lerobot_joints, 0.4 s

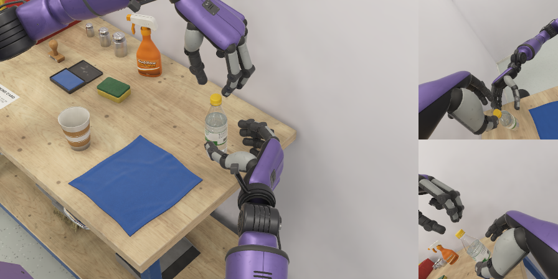R joints 38 47 -36 107 68 -25 71, 852 -187 1008, 17 96 -24, 99 -17 1, 91, tips 26 23 218, 37 140 219, 7 141 219, -22 141 213, -48 144 191. L joints 96 0 -57 54 85 -83 -22, 861 -129 1172, 0 0 -100, -26 97 0, 51, tips 26 -44 218, 41 -121 220, 11 -122 219, -17 -70 116, -37 -69 105. Torso joints 406. Camera -6 -927 2129, 51 49 -71, 68 -73 -1
{"right_j1.pos": 38.1, "right_j2.pos": 46.9, "right_j3.pos": -35.9, "right_j4.pos": 106.6, "right_j5.pos": 67.7, "right_j6.pos": -25.3, "right_j7.pos": 70.5, "right_grip.pos": 54, "right_thumb_x.pos": 26.5, "right_thumb_y.pos": 23.5, "right_thumb_z.pos": 217.7, "right_index_x.pos": 36.7, "right_index_y.pos": 140.3, "right_index_z.pos": 219.4, "right_middle_x.pos": 7.1, "right_middle_y.pos": 140.9, "right_middle_z.pos": 219.4, "right_ring_x.pos": -21.8, "right_ring_y.pos": 141.1, "right_ring_z.pos": 212.8, "right_little_x.pos": -47.7, "right_little_y.pos": 143.6, "right_little_z.pos": 191.3, "left_j1.pos": 96.0, "left_j2.pos": -0.2, "left_j3.pos": -57.0, "left_j4.pos": 54.5, "left_j5.pos": 84.9, "left_j6.pos": -82.7, "left_j7.pos": -22.0, "left_grip.pos": 30, "left_thumb_x.pos": 26.1, "left_thumb_y.pos": -44.0, "left_thumb_z.pos": 218.0, "left_index_x.pos": 41.0, "left_index_y.pos": -120.6, "left_index_z.pos": 219.8, "left_middle_x.pos": 10.6, "left_middle_y.pos": -122.1, "left_middle_z.pos": 219.3, "left_ring_x.pos": -17.3, "left_ring_y.pos": -70.5, "left_ring_z.pos": 115.9, "left_little_x.pos": -37.5, "left_little_y.pos": -68.7, "left_little_z.pos": 104.6, "t1.pos": 406.1}

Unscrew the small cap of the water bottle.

{"right_j1.pos": 38.4, "right_j2.pos": 41.9, "right_j3.pos": -36.4, "right_j4.pos": 106.0, "right_j5.pos": 59.6, "right_j6.pos": -27.1, "right_j7.pos": 75.3, "right_grip.pos": 49, "right_thumb_x.pos": 26.7, "right_thumb_y.pos": 28.4, "right_thumb_z.pos": 217.6, "right_index_x.pos": 36.6, "right_index_y.pos": 134.9, "right_index_z.pos": 219.4, "right_middle_x.pos": 7.1, "right_middle_y.pos": 136.5, "right_middle_z.pos": 218.8, "right_ring_x.pos": -21.8, "right_ring_y.pos": 136.1, "right_ring_z.pos": 212.8, "right_little_x.pos": -47.7, "right_little_y.pos": 139.1, "right_little_z.pos": 191.3, "left_j1.pos": 94.3, "left_j2.pos": 0.5, "left_j3.pos": -57.3, "left_j4.pos": 56.0, "left_j5.pos": 84.2, "left_j6.pos": -81.9, "left_j7.pos": -22.0, "left_grip.pos": 29, "left_thumb_x.pos": 26.1, "left_thumb_y.pos": -44.8, "left_thumb_z.pos": 217.0, "left_index_x.pos": 41.0, "left_index_y.pos": -118.7, "left_index_z.pos": 219.8, "left_middle_x.pos": 10.6, "left_middle_y.pos": -119.1, "left_middle_z.pos": 219.2, "left_ring_x.pos": -18.3, "left_ring_y.pos": -70.5, "left_ring_z.pos": 115.8, "left_little_x.pos": -36.5, "left_little_y.pos": -68.7, "left_little_z.pos": 104.6, "t1.pos": 404.4}
